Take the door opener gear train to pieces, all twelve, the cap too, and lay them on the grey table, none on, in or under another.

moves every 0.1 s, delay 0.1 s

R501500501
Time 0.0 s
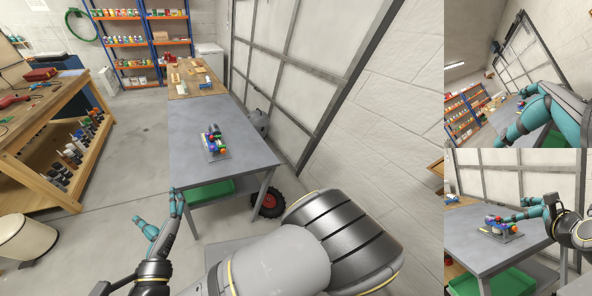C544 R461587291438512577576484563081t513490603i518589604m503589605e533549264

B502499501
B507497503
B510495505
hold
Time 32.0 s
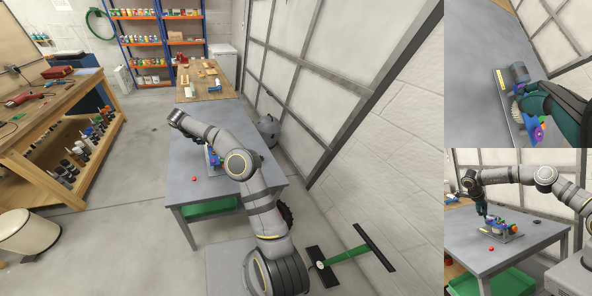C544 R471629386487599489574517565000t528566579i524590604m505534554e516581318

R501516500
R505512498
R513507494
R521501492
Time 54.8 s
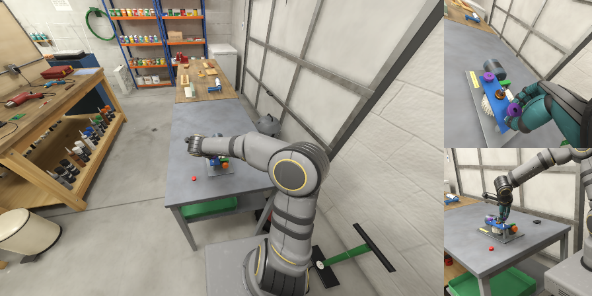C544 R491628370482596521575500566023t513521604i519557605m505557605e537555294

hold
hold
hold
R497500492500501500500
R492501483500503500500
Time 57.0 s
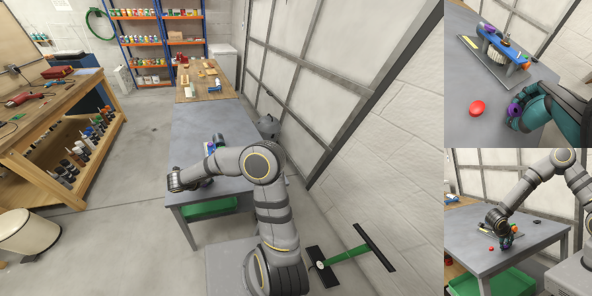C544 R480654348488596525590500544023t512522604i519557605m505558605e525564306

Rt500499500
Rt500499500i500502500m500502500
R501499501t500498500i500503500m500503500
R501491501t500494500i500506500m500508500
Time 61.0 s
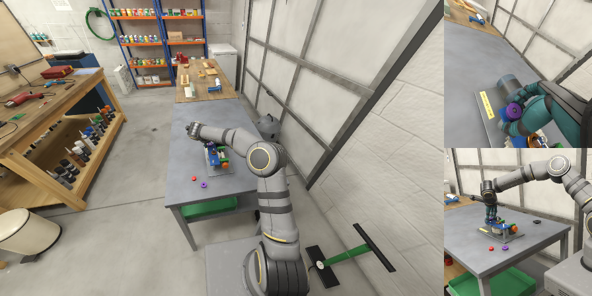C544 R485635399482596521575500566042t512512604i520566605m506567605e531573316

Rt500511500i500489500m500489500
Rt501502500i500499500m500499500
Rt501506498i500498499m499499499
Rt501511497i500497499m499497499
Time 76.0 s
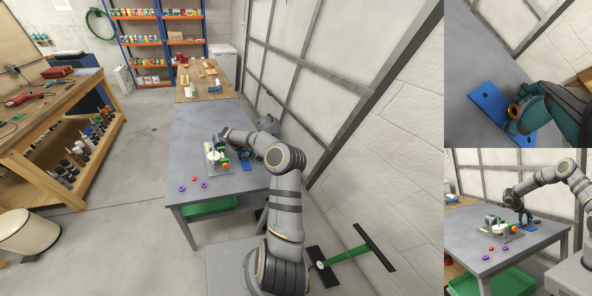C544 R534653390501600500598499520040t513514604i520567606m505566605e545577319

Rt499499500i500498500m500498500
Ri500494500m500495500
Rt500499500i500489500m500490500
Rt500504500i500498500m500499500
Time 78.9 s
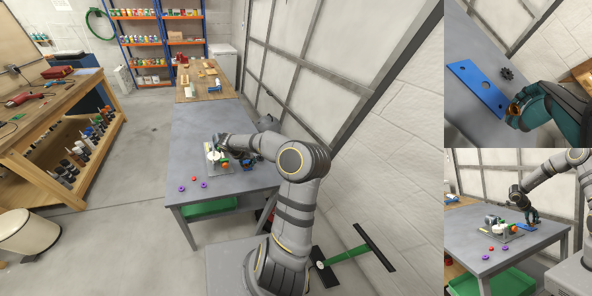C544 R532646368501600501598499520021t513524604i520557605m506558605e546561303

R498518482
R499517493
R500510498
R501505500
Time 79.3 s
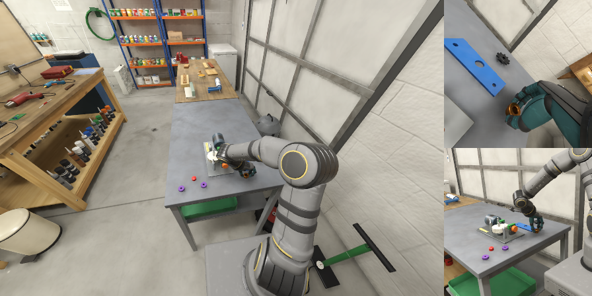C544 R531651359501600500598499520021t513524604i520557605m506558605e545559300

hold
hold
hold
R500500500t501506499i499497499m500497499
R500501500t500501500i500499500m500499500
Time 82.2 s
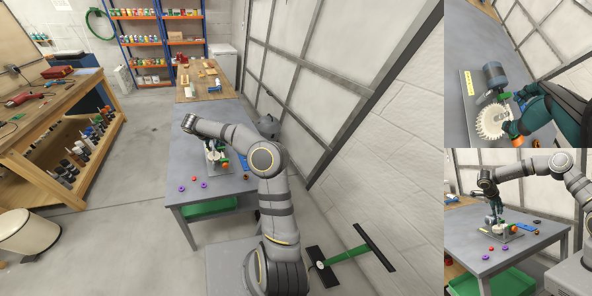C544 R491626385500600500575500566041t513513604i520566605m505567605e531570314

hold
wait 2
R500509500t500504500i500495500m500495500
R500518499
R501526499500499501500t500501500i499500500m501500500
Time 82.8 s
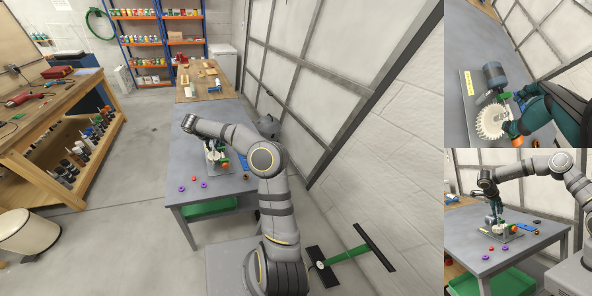C544 R491627385501600500575500566040t513513604i520565605m505566605e531570314

R501526500t500508499i499497500m500498500
R501523500t499502500i500499500m500499500
R500518500t500508498i500495499m500495499
R500511500t500498500i501500500m500499500
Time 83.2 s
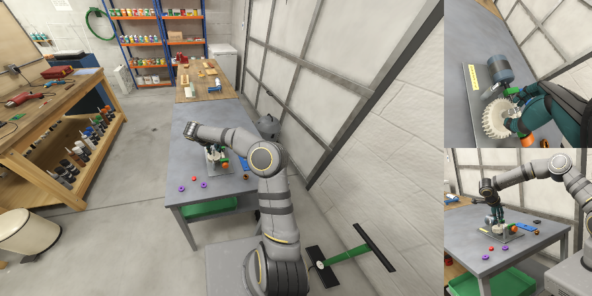C544 R491636385500600500575500567030t513519604i520562605m505562605e531572315

R501505500i500501500
hold
hold
hold
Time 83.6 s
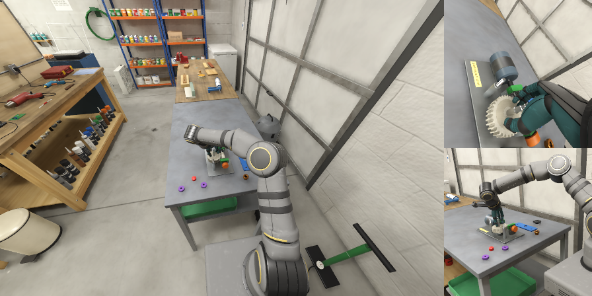C544 R491639385500600500574500567031t513518604i520562605m505561605e531573316

Rt500502500i500498500m500498500
Rt500504500i500496500m500496500
Ri500496500m500496500
Rt500503500i500496500m500496500
Rt500503500i500496500m500496500
Ri500496500m500496500
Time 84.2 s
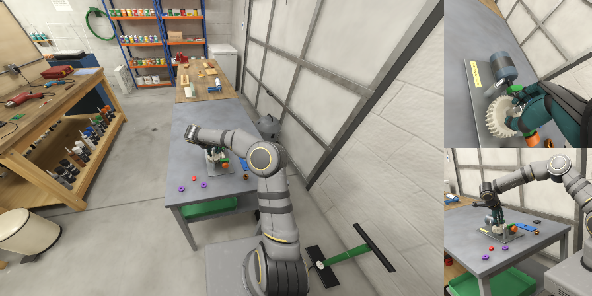C544 R491639385500600500574500567024t513521604i520558605m505557605e531573316

Rt499503500i500496500m500495500
Rt499503500i500496500m500495500
Rt500503500i500496500m500495500
Rt500503500i500496500m500495500
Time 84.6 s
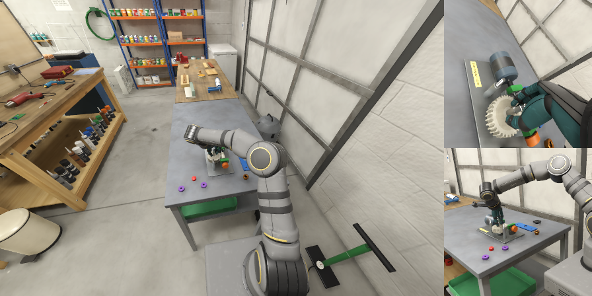C544 R491639385500600500574500567015t513524604i520553605m505551605e531573316

Rt500503500i500496500
Rt500504500i500496500
Rt500504500m501500500
Rt500502499i500499499m500498499
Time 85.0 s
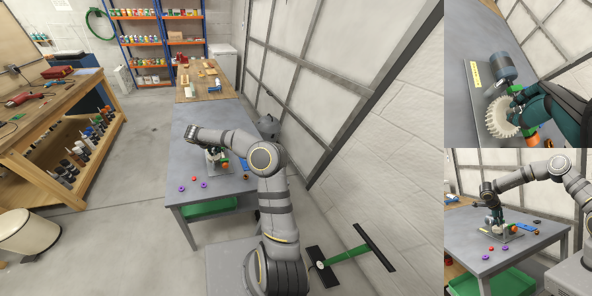C544 R491639385500600500575500567007t513528604i520548606m505548605e531573316

Rt501509497i499495498m499494497
Rt502516494i498492497m499491496
Rt502518493i498491496m499491495
R501498500t502518493i498491496m500491496
R501497500
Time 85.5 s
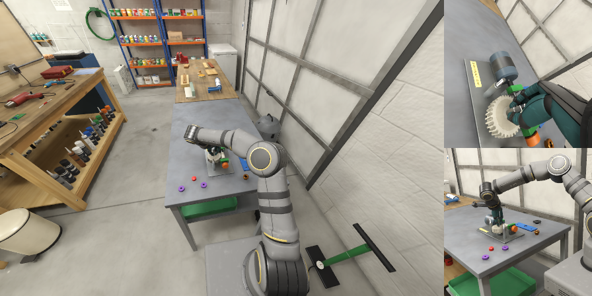C544 R491639385500600500574500567004t513530604i520547605m505546605e531573316

R501493500
R500490500t500512496i499493498m499494497
R500487500
R500486500
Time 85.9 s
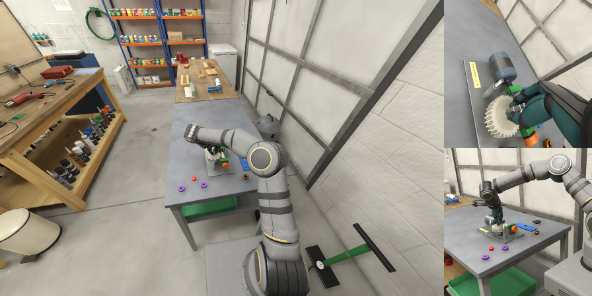C544 R491637385500600500575500567004t514530604i520548605m506545605e531572315

R501482500
R501479500t501515495i498492497m499493497
R501475500t501517494i497491497m499492496
R501475500t501517493i497491496
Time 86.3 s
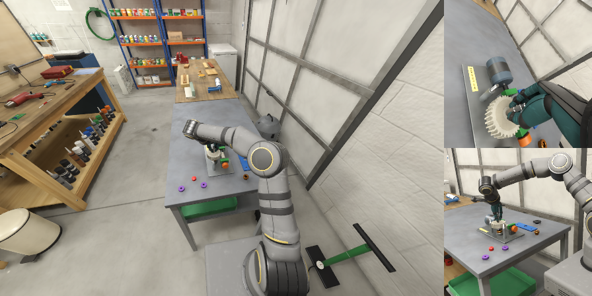C544 R491632385500600500574500567004t513530604i521547605m505545605e532571314

R501481500t501518493i497488495m500492496
R500490500t501517493i498486494
hold
R500499500
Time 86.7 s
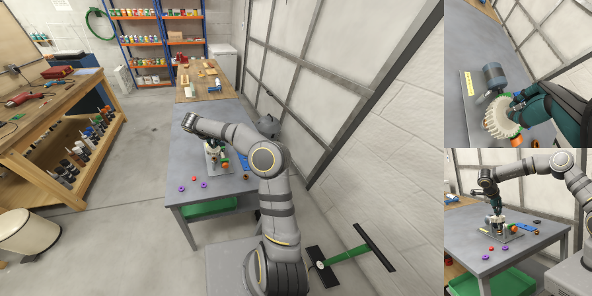C544 R491625385500600500575500567002t513531604i521548606m505543604e531569313

Rt501516494i495487495m500497499
R500499500t502513496i495491497m500497499
R495502497503501501500t502511496i496491497m500498499
R487505494506503503500t502508497i497491497m500499499
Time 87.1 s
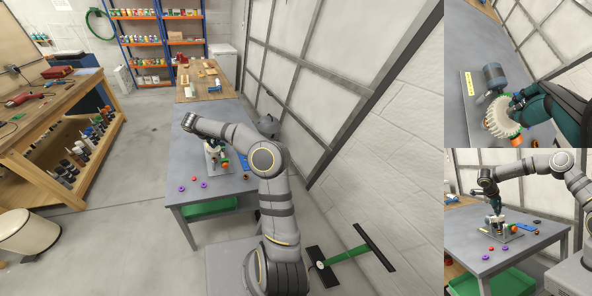C544 R491625385500600500575500567000t512533603i522549606m505540603e531569313

R479508490510505506500t500505498i497492497m500501500
R473510488514507508500t500503499i497493498m500502501
R470512487516508509500t500502499i498493498m501503502
R470513486517509510500t500503499e490500498
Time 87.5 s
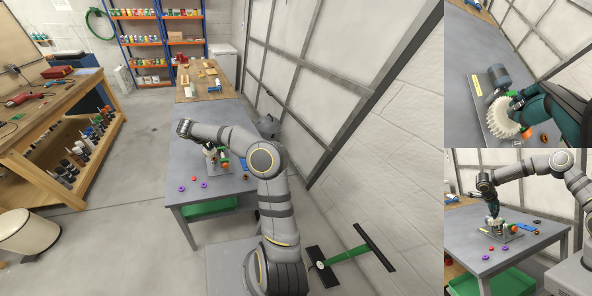C544 R484628383494599511578498563000t513532604i521550606m505540603e529568312

R471513487516509511500
R471513487516508512500m500502501
R469513487516508513500
R470515487516507512500t499503499
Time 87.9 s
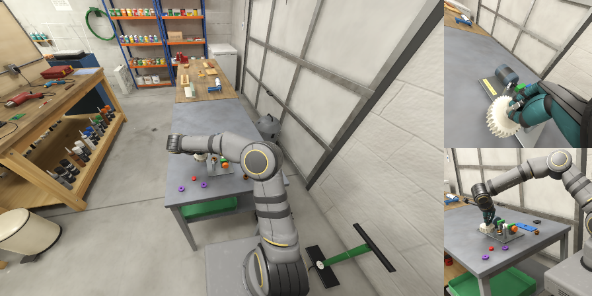C544 R473632378484594531584496553000t513532604i522550607m505540603e526568311

R476519489513506511500
R484523492510504508500
R493522496505503505500
R498517498
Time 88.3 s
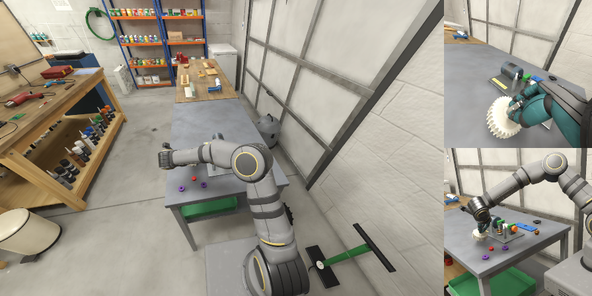C544 R464639375476584548589499546000t512532604i522550607m505540603e520571311

R500510500
hold
hold
hold
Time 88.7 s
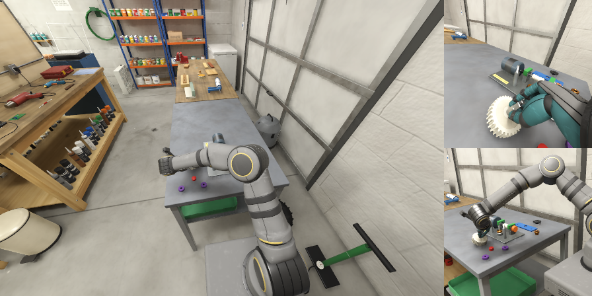C544 R463643375475583550589500545000t512532604i522550606m505540603e519572313

R501501501t500502500i499497499m500501501
Rt501500500i500500501m500501500
R501502501t500499500i500501500
Rt500498500i500501499m500502500
Rt500497500i499502499m500503501
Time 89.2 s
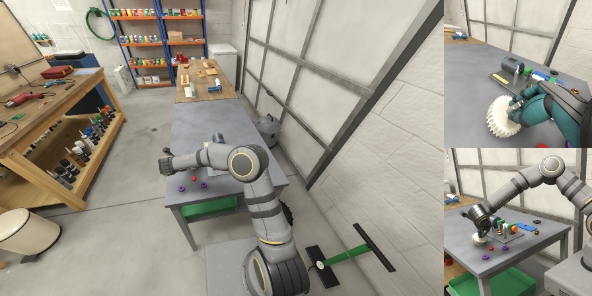C544 R463643375475583550589500545002t512531604i522551608m505540603e519573313

R501498499t500497500i500503500m500504501
R503491496t500491501i500509499m500515502
R505481492t500486501i500513498m500524501
R507467487499502499500t500481500i497516497m501531499
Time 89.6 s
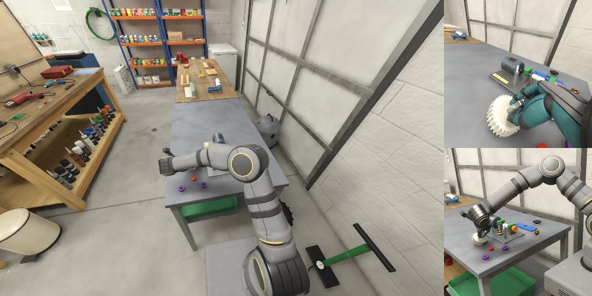C544 R463643374475583549589500545011t512527604i522556607m505546604e519572312

R511459485497504499500t500481500i498515499m501526499
R520459490495506499500t501487499i499509500m501512500
R533467499494507498500t501494500i500504501m500501501
R546480506493508498500
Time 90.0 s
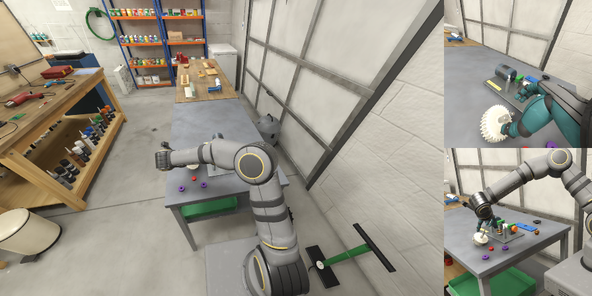C544 R468629370478585548591501541057t513506604i520574605m506577604e525564305

R554491509493509497500m500497501
R558497510493510497500e524491492
R559499511493510497500
R558500510493509497500
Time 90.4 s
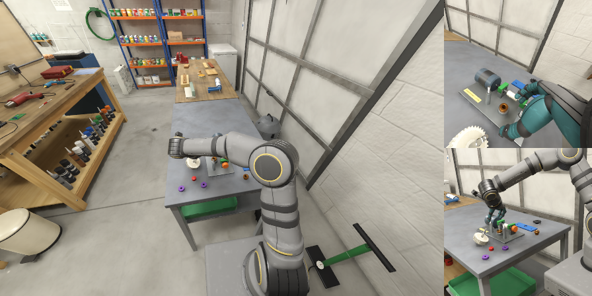C544 R484626372484589543595501532057t513505605i520574605m505574605e531560302

R553502509494508498500
R538507506496506498500
R522512504497505498500
R509511502
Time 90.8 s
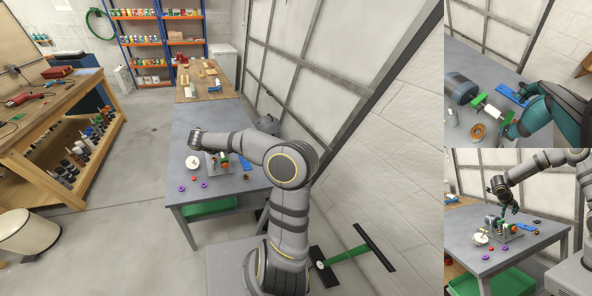C544 R502627375491592538597501523056t513505605i520574605m506574605e537558300

hold
hold
hold
hold
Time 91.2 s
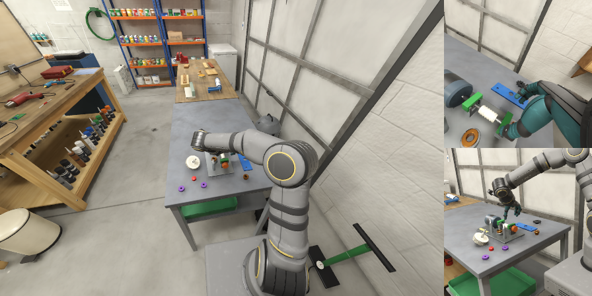C544 R505630375493593537598500520056t513505605i520574605m506574605e537559301

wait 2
R500510501
R500519501
R500527501
R501527500500500501500
R501524500
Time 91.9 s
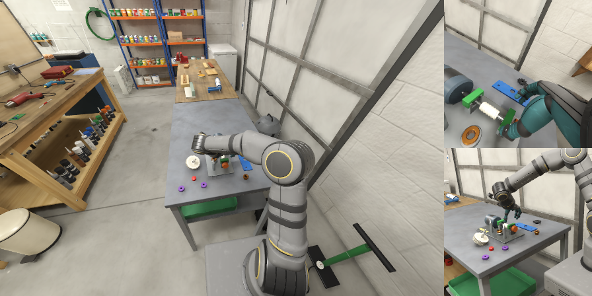C544 R505635376493593537598499520056t513505605i520574605m506574605e537561304

R501519500
R501511500
hold
hold
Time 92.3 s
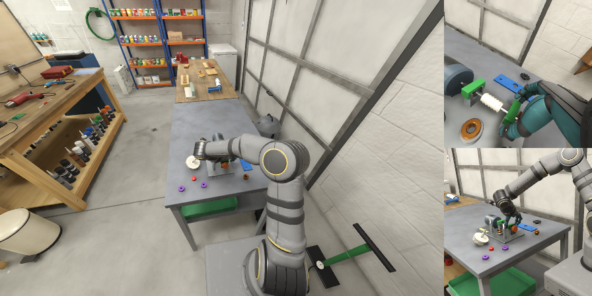C544 R505642375492593537598500520056t513505605i520574605m506574605e537563306

hold
Rt500502500i500497500m500497500
Rt500508500i500492500m500492500
Rt500512500i500488500m500488500
Rt500511500i500488500m500488500
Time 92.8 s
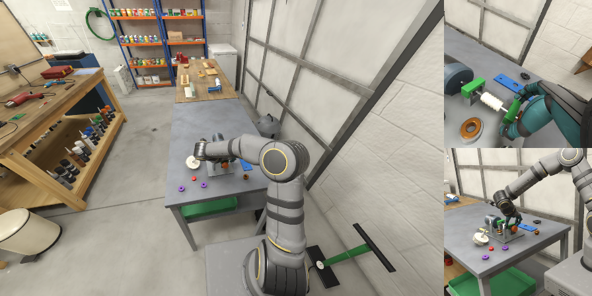C544 R505642375492593537598500520051t513507605i520571605m505571605e537563306

Rt500510500i500495500m500495500
Rt500504499i499498499m500498499
Rt501515497i499493498m500493497
Rt502524494i498488498m499488496
Rt502526493i499487498m499487496
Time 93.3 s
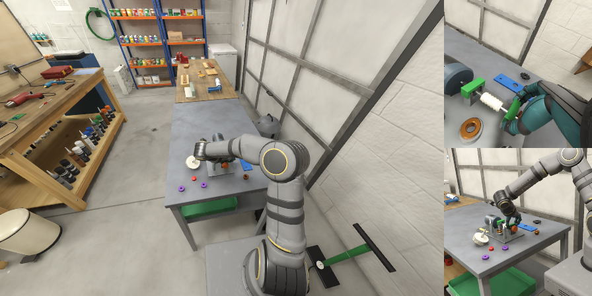C544 R505642375492593537598500520038t513514605i520565605m506564605e537563306

R500498500t502527492i499485497m499485495
R500497500
R500494500
R500490500
R500485500
R501484500
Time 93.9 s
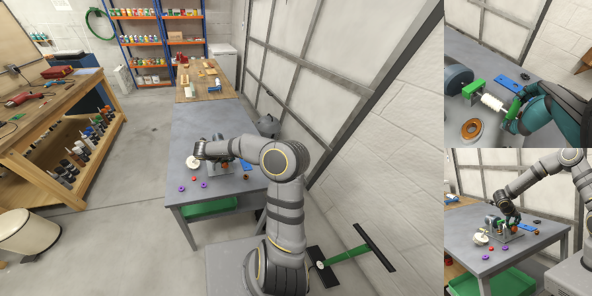C544 R504641375492593537598500520037t513515604i520564605m505564605e536563306

R501482501
R501480501
R501485500
hold
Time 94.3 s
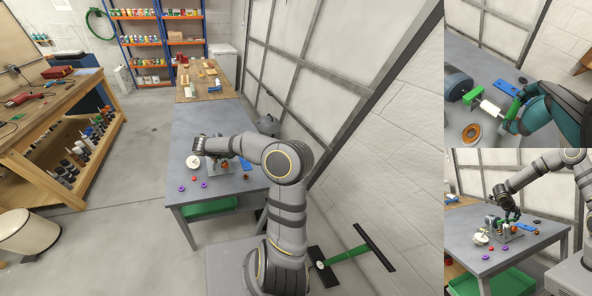C544 R504635376492593537598500520037t513514604i520564605m505564605e537561303

hold
hold
hold
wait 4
R511500498500502500500
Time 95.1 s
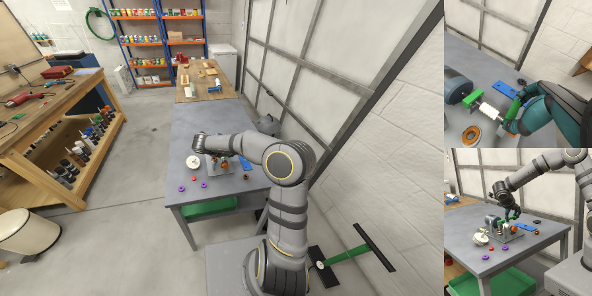C544 R505633376492593537598500520037t513514604i520564605m505564605e537560302

R522501495500504500500
R538502491500507500500
R548505488499509500500
R556509486499511500500
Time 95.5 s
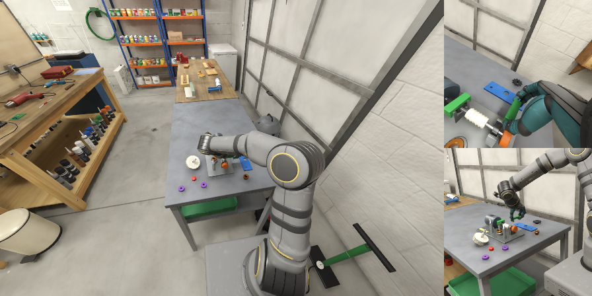C544 R513633373494593537599500515037t513514604i520564605m505564605e539558299

R558514484499512500500
R558517484500513500500e511494486
R557520485500513499500
R557521485500513499500
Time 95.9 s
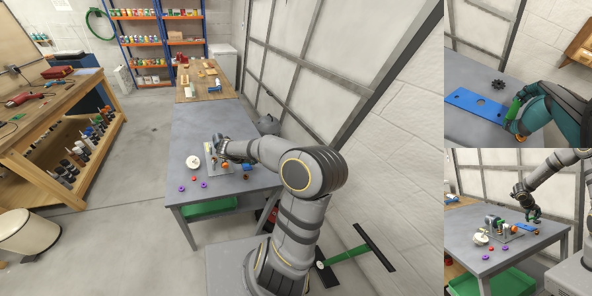C544 R533638368499593537600501501037t513514604i520564605m505564605e542555292

R554522486500512500500
R542524489500509500500
R528526493500506500500
R513524497
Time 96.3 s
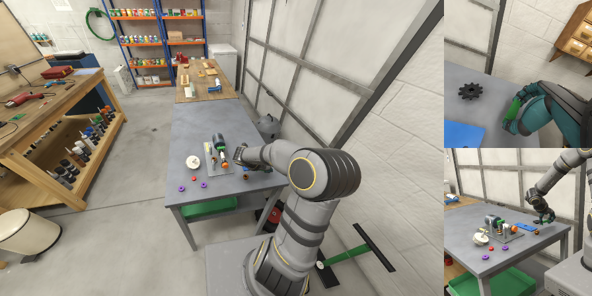C544 R551647364504593537599500487037t513514604i520564605m505564605e545554291

R505519499
R501511500
hold
hold
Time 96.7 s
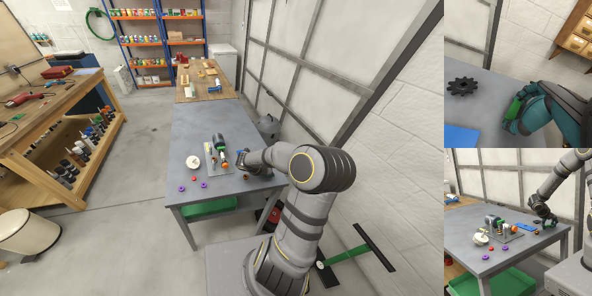C544 R553653363505593537599500486037t513514604i520564605m505564605e548557295

hold
R500500500t502521495i498488498m500489497
Rt501507499i499496499m500496499
R500501500t500499500i500501500m500501500
Rt500499500
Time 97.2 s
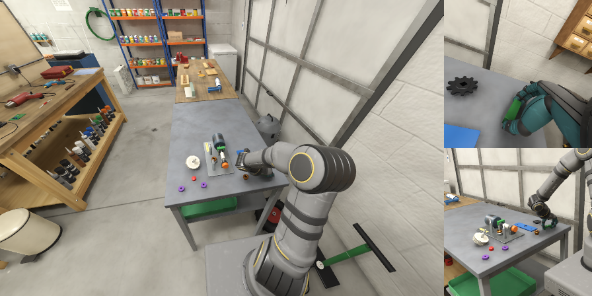C544 R553653363505593537599500486039t513513604i520564605m505564605e548557295

Rt500499500i501502500m500502500
R500498501t500499500i500503500m500502500
R500490501t500494500i500506500m500506500
R497481503t500492500i500508500m500509500
R486475510500498500500t500494500i500505500m500506500
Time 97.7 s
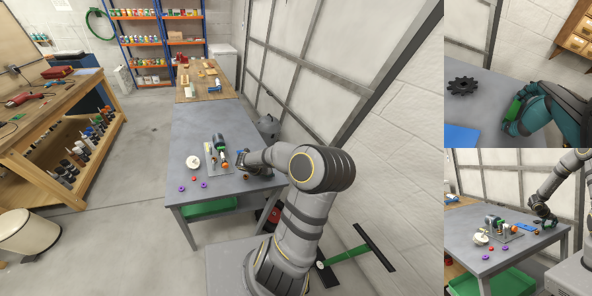C544 R553653363505593537599500486045t513510604i520568605m505568605e548557295

R473474519500495500500
R461477527499493500500
R456481531499491500500
R453484532500491500500
